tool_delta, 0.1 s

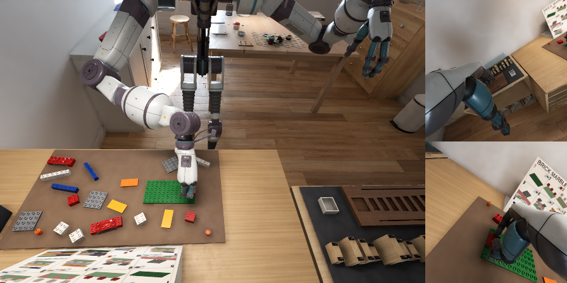R -42 704 388, 0 100 -5, -1 -5 -100, 3, tips 24 41 133, 27 73 135, 9 54 93. L 552 337 721, 0 100 0, -6 0 100, 119, tips 21 13 152, 30 -130 154, 6 -130 154. Base. Camera 748, 4 74 67, 100 -6 0

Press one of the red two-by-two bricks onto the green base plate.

R500499501500500500498t500499500i500498500m500500499 L500500500 B500500500
